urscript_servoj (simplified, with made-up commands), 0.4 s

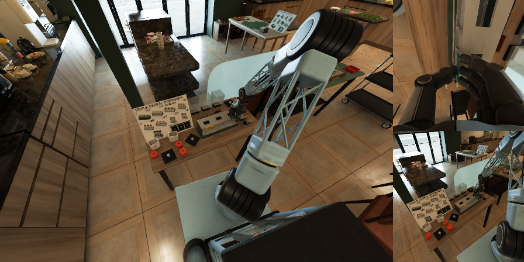R joints 50 39 21 114 -32 18 -12, 624 -341 153, 22 -7 -97, 97 13 21, 0, tips 0 -13 175, 30 10 178, 0 9 177, -30 9 178. Torso joints 556. Base. Camera 10 181 938, 57 -18 -80, -30 -96 0
servoj([0.8687, 0.6893, 0.3742, 1.9876, -0.5642, 0.3185, -0.2019])
rq_move(255)
set_thumb([0.000, -0.013, 0.175])
set_index([0.030, 0.010, 0.178])
set_middle([0.000, 0.009, 0.177])
set_ring([-0.030, 0.009, 0.178])
set_torso([0.556])
set_base([0.000, 0.000, 0.0000])

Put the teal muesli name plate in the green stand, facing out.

servoj([0.8332, 0.6963, 0.3479, 1.9803, -0.5814, 0.3115, -0.1900])
set_thumb([0.000, 0.007, 0.164])
set_index([0.030, -0.004, 0.172])
set_middle([0.000, -0.002, 0.172])
set_ring([-0.030, -0.005, 0.171])
set_base([0.000, 0.000, 0.0001])
